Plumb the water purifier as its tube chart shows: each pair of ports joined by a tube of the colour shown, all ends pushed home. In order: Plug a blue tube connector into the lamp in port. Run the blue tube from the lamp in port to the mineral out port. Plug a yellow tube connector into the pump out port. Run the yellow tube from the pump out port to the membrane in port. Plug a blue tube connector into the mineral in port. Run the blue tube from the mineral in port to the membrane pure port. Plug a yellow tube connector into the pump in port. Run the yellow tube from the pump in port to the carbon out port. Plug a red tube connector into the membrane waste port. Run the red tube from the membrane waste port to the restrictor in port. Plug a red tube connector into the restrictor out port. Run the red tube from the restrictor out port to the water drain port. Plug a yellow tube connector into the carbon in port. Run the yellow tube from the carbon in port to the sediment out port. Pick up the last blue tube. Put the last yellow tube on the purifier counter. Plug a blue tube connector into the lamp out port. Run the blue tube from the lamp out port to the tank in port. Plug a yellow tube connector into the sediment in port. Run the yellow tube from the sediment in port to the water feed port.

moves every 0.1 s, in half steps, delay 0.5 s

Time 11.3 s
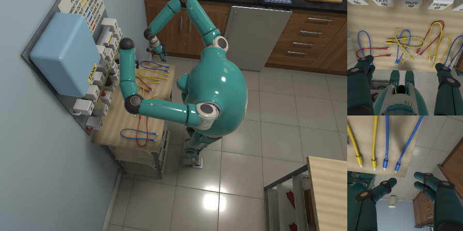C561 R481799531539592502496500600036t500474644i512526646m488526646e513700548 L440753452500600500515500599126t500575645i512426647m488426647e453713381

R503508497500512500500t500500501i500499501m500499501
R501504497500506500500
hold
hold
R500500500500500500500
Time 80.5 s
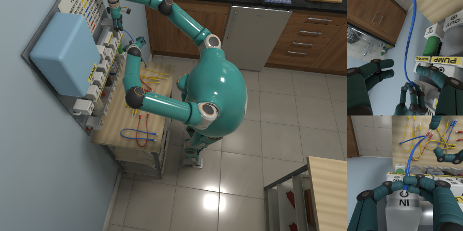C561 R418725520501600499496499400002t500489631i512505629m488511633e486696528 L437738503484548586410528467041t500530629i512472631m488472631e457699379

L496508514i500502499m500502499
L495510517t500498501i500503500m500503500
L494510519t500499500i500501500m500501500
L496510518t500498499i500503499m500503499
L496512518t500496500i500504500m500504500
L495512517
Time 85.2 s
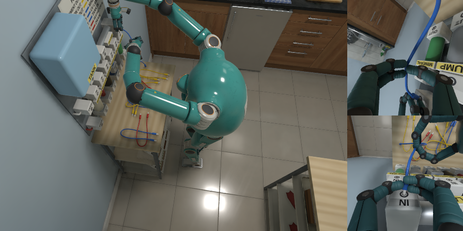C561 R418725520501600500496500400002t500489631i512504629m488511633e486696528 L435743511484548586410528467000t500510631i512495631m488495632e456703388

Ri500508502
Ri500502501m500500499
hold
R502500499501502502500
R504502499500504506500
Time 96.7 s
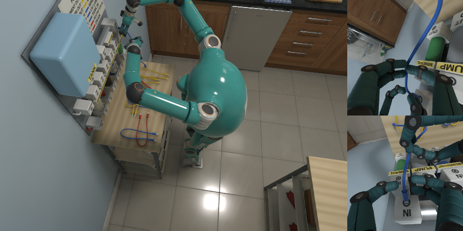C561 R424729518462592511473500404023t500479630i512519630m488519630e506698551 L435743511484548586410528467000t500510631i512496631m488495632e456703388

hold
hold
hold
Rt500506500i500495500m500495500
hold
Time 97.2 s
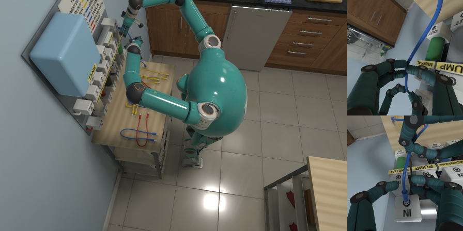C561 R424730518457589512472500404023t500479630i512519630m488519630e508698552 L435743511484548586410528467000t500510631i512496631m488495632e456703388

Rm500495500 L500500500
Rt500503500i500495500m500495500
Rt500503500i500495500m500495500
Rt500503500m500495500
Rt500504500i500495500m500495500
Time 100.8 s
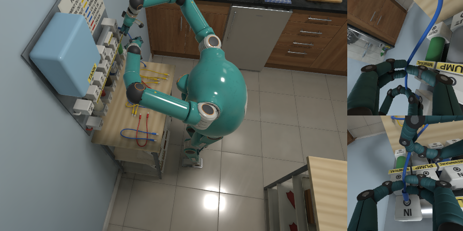C561 R424730518456589512473500404001t500489630i512507631m488508630e508698553 L435743511484548586410528467000t500510631i512496631m488495632e456703388

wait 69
Lt500496496i500502498m500503497
Lt500505498i500492499m500492498
Lt500512500i500484499m500484499
L499498498t500514500i500483500m500483500
L500496494i500487500
L502494489t500505499m500494500
L503492484i500497500
L504490482
L503490480
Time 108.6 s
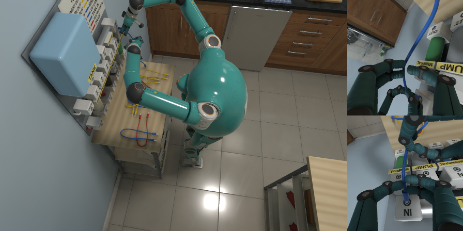C561 R424730518456589512473500404001t500489630i512507631m488508630e508698553 L435743511484548586410528467014t500517630i512487630m488486630e456703388

L503490478
L503490480
L504490482
L503490484
L502492489
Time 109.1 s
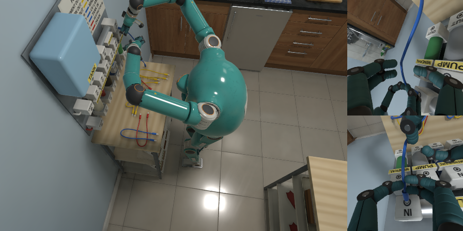C561 R424730518456589512473500404001t500489630i512507631m488508630e508698553 L436741507484548586410528467030t500525629i512477630m488477631e457701383

L502496493
hold
hold
hold
hold
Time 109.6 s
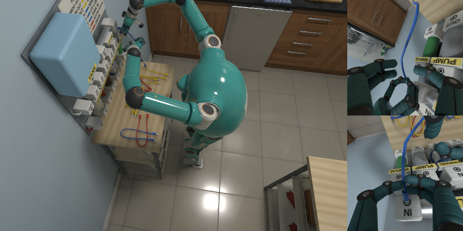C561 R424730518456589512473500404001t500489630i512507631m488508630e508698553 L437738502484548586410528467031t500525629i512477630m488477631e457699378

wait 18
R498498501501500496500
R498496501500498494500
R497496499499498492500
R498494501499500492500
R498494501499500492500
R498496501497500492500
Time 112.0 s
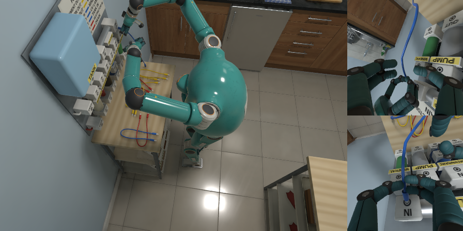C561 R424730518458590512473500404001t500489630i512507631m488508630e508697552 L437738502484548586410528467031t500525629i512477630m488477631e457699378

R498496501497498492500
R498494501499498492500
R498494501499500492500
R497494499499500492500
R498496501499500492500
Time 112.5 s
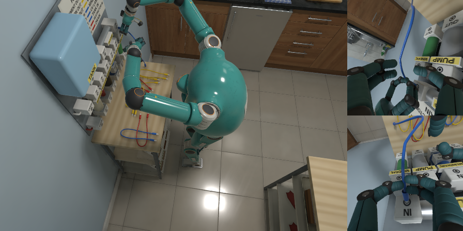C561 R424729518464593511474501404001t500489630i512507631m488508630e505697550 L437738502484548586410528467031t500525629i512477630m488477631e457699378

R498496501499498492500
R498496501499498492500
R498494501499500492500
R498494501497500492500
R498496501497498492500
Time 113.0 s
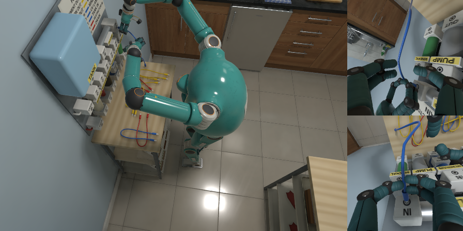C561 R425728518471595510474502403001t500489630i512507631m488508630e503696548 L437738502484548586410528467031t500525629i512477630m488477631e457699378

R498496501499498492500
R498496501499500492500
R498496501500500494500
R498496501500500494500
hold
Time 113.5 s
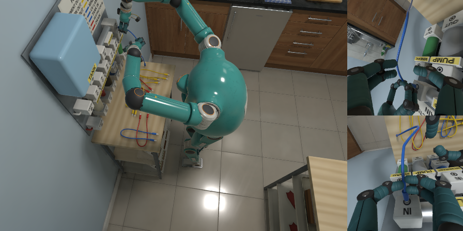C561 R425727518478597508476502403001t500489630i512507631m488508630e500696545 L437738502484548586410528467031t500525629i512477630m488477631e457699378

hold
R497500499
hold
hold
hold
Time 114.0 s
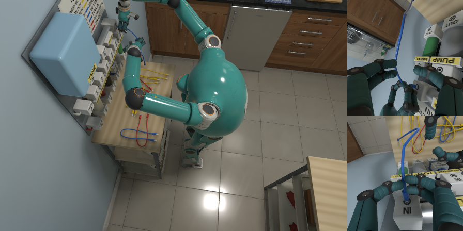C561 R425726518484598507477503403001t500489630i512507631m488508630e498695543 L437738502484548586410528467031t500525629i512477630m488477631e457699378

hold
hold
R496502501
R494502502
hold
hold
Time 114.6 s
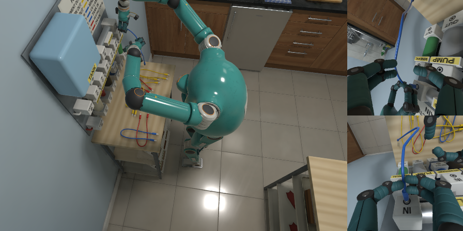C561 R425726518484598507477503403001t500489630i512507631m488508630e498695542 L437738502484548586410528467031t500525629i512477630m488477631e457699378

R496500499
R496500499
R496500499
hold
R496500501
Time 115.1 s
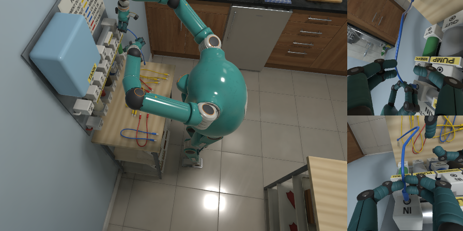C561 R424726518484598507477503403001t500489630i512507631m488508630e497695542 L437738502484548586410528467031t500525629i512477630m488477631e457699378

R494500502
hold
hold
R494502500
hold
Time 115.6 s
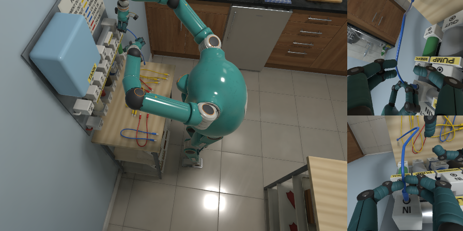C561 R424726518484598507477503403001t500489630i512507631m488508630e497695542 L437738502484548586410528467031t500525629i512477630m488477631e457699378

hold
hold
hold
R495500504
R493500505
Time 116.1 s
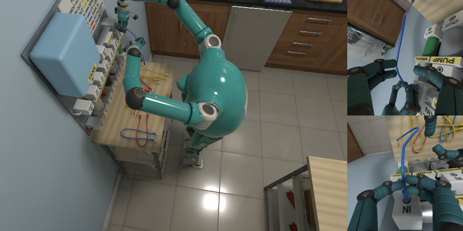C561 R424726518484598507477503403001t500489630i512507631m488508630e497695542 L437737502484548586410528467031t500525629i512477630m488477631e457699378

hold
R491502503500500500500
hold
hold
hold
R491500503
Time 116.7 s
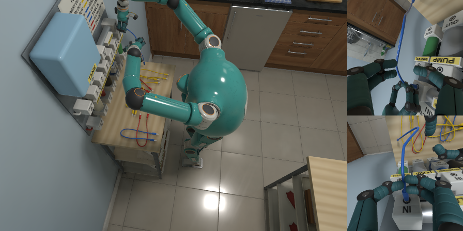C561 R424726519484598507477503403001t500489630i512507631m488508630e497695542 L438737502484548586410528467031t500525629i512477630m488477631e457699378

hold
hold
hold
hold
hold
R488500502
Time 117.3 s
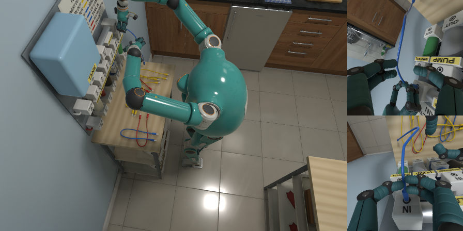C561 R423726519484599507477503403001t500489630i512507631m488508630e496696541 L438737502484548586410528467031t500525629i512477630m488477631e457699378

hold
R492502503
hold
R492500503
L498500501
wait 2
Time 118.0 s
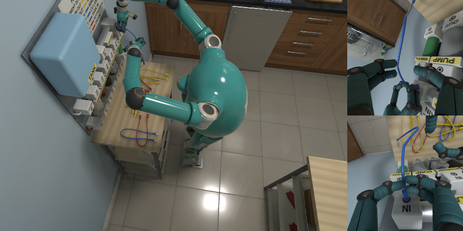C561 R423726519484598507477503403001t500489630i512507631m488508630e496696541 L437738502484548586410528467031t500525629i512477630m488477631e457699378

R494502502
R496502501
R499502503
hold
hold
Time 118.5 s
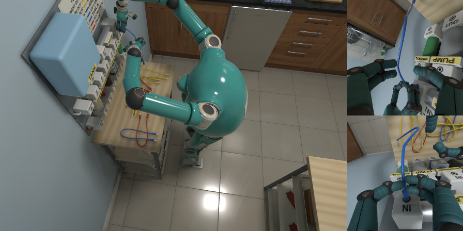C561 R423726519484598507477503403001t500489630i512507631m488508630e496696541 L437737502484548586410528467031t500525629i512477630m488477631e457699378

R498500501
hold
hold
hold
R500500500
hold
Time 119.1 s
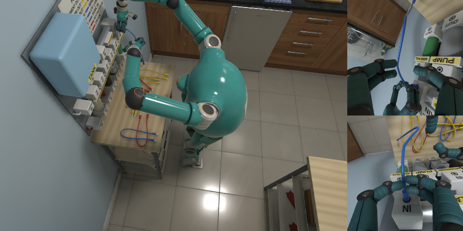C561 R423726519484598507477503403001t500489630i512507631m488508630e496696541 L437737502484548586410528467031t500525629i512477630m488477631e457699378

R502500499
hold
R503500501
Rt500504497i500497498m500497499
Rt500503498i500498499m500498499
R502500499t500504498i500497499
Ri500497498
Rt500505497i500496498m500497498
Rm500496498
Rt500506496i500495497
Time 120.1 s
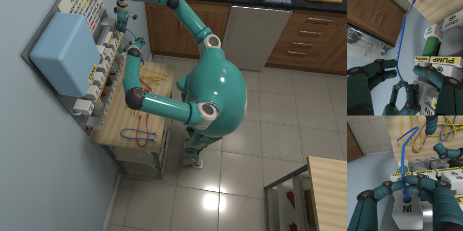C561 R423726519484598507477503403001t500489630i512507631m488508631e496696542 L437738502484548586410528467031t500525629i512477630m488477631e457699378

hold
hold
Rt500504497i500497498m500497498
Rt500498498i500504499m500503499
Rt500491499i500511500m500510500
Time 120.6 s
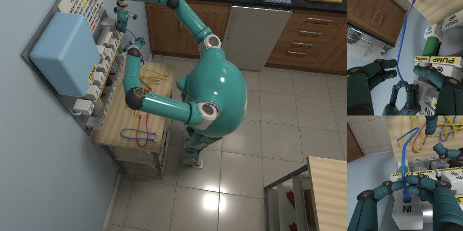C561 R423726519484598507477503403001t500489630i512507631m488509630e496696542 L437738502484548586410528467031t500525629i512477630m488477631e457699378

Rt500489500i500513500m500512500
R502500499t500490501i500512501
Ri500506500
Rt500498500
hold
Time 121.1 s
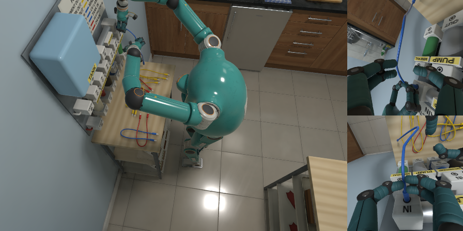C561 R423726519484598507477503403004t500488629i512509630m488510630e496696542 L437738502484548586410528467031t500525629i512477630m488477631e457699378

hold
hold
hold
hold
hold
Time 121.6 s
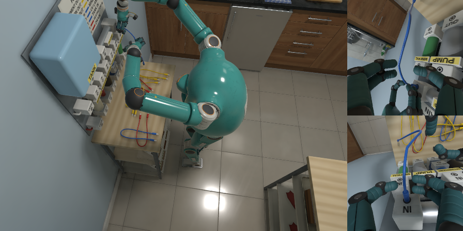C561 R423726519484598507477503403026t500477630i512521631m488521630e497696542 L437738502484548586410528467031t500525629i512477630m488477631e457699378

hold
R505486502497500499500t500499500i500501500m500501500 L504500486496500499500
R512472504495500498500t500498500i500502500m500502500 L506500470490498497500
R520466508489500498500 L509498454490496495500
R524468515483500495500 L510498445487496492500
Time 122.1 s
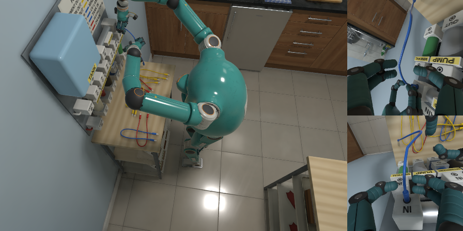C561 R423726519484598507477503403026t500478629i512521631m488521630e497696542 L437738502484548586410528467031t500525629i512477630m488477631e457699378

R526484531476502493500i500501500 L512500437481494490500
R525502542471502491500 L514502431480494490500
R526514548469502490500 L513502430480492490500
R522516545469504492500 L515500429479492488500
R520518544469504492500 L515500429475492490500
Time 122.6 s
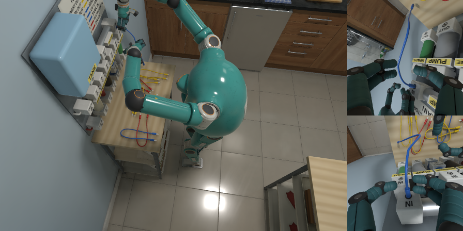C561 R426720520486599501477497403029t500476629i512522631m488522630e499694543 L438738494483554582411528463031t500525629i512477630m488477631e459696371

R519518542471504489500 L515502429474492492500
R516520539470506487500 L516506431472490493500
R514522533472508487500 L516510433470490494500
R513526525474510486500 L516514437470490494500
R511530519474512486500 L515518440468488494500
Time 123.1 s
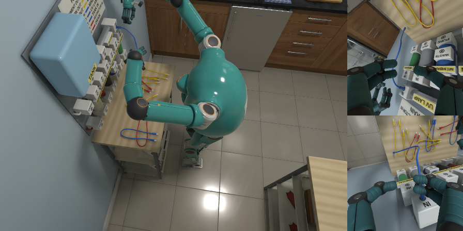C561 R434722531493596474473473408030t500476629i512523631m488523630e504701552 L442738474484570569417529452031t500525629i512477630m488477631e463691359

R510536518476514485500 L516522443467488497500e518474502
R510538518479516482500e507522514 L514524449470490498500
R510544516479518482500 L512524456473492497500e510482509
R509548514481518481500 L510522462476492498500
R509548514481516481500 L508512474483494500500
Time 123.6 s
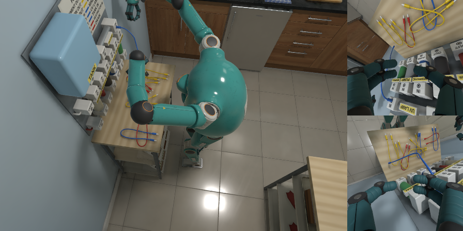C561 R438727539500586449462453420030t500476629i512523631m488523630e505708555 L446741455483587546424518438031t500525629i512477630m488477631e468685354

R509552514481516481500 L505510483489496500500
R508558512481518481500 L501506491494498500500
R508558510481518481500
R508558510481518481500
R507558508481518481500
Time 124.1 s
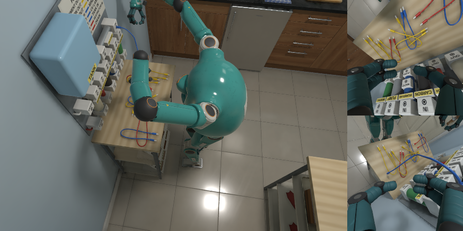C561 R441739543504573432443446439030t500476629i512523631m488523630e507716560 L449747442481596521430502429031t500525629i512477630m488477631e471681356

R506558506481520483500
R508558504481520483500
R510556503482520485500e524542513
R508554499482522485500
R509554495482524485500e535540515
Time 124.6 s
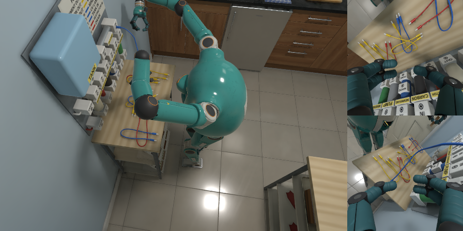C561 R443754546503558419424448460030t500476629i512523631m488523630e510726564 L450748440481597518431500428031t500525629i512477630m488477631e472680357

R508556493485524486500 L500504500
R507552489485524488500e544534516
R507552485485526488500
R507554483485526488500
R506550481485526488500
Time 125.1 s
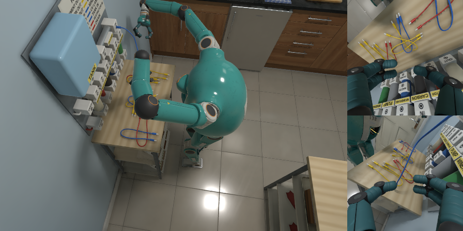C561 R445769546493543410412456486030t500476629i512523631m488523630e518737567 L450748440481597518431500428031t500525629i512477630m488477631e472680357

R507556476485526488500
R504554475485526488500
R505546477486524490500
R503538480488520491500
R503528484494514494500
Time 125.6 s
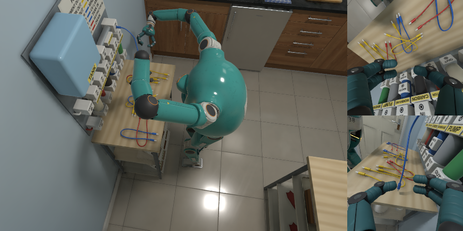C561 R446784542475531408407466514030t500476629i512523631m488523630e530748571 L450748440481597518431500428031t500525629i512477630m488477631e472680357

R500518489496510495500
hold
hold
R500500500
hold
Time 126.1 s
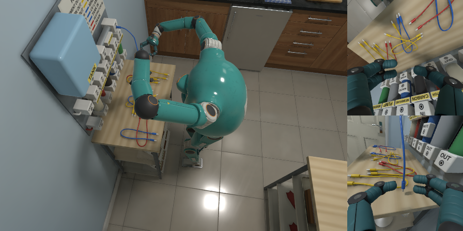C561 R447796536458523412410478537030t500476629i512523631m488523630e540758571 L450748440481597518431500428031t500525629i512477630m488477631e472680357

Rt500501500i500499500
R499502496e502514495
R497502491 Le497504499
R493504486t500502499i500499499m500498499
R491508480t500503500i500497500m500497500e498520494
R490506478t500501500i500499500m500499500
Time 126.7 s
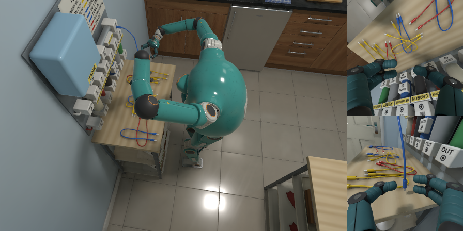C561 R447798535456523413411480540030t500476629i512523631m488523630e541758571 L450748440481597518431500428031t500525629i512477630m488477631e472680357

R490506478t500502501i500497501m500498501
R490502478t500501500i500499500m500499500e498518494
R492504477t500503499i500497499m500497499
R491506482t500500499i500499500m500499500
R491502486t500501499i500498499m500498499e497518492
